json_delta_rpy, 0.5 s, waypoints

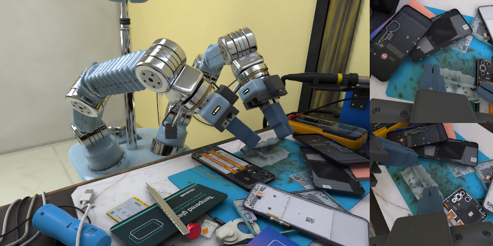R 723 -70 820, 43 65 -63, 88 -45 13, 1. L 731 24 818, 67 4 -74, 6 -100 0, 1. Camera 1040 -453 1031, -76 54 -35, 57 82 2

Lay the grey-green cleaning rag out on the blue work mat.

{"right": {"position": {"x": 18.9, "y": -1.1, "z": -20.0}, "rotation": {"roll": 1.0, "pitch": -1.5, "yaw": -1.6}, "grip": 0.00}, "left": {"position": {"x": 21.7, "y": -0.6, "z": -20.0}, "rotation": {"roll": 0.3, "pitch": -2.8, "yaw": 0.1}, "grip": 0.00}}
